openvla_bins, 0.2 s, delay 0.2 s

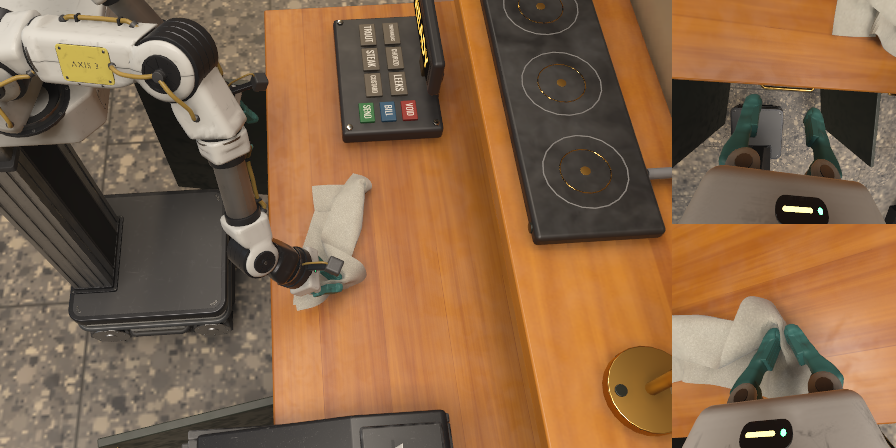R -4 102 1160, 64 30 71, 7 89 -44, 3. L -165 -173 1238, 42 44 79, -11 89 -44, 48. Camera 2013, 0 -45 -89

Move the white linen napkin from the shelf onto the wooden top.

128 128 128 128 128 128 21 128 128 128 128 128 128 170
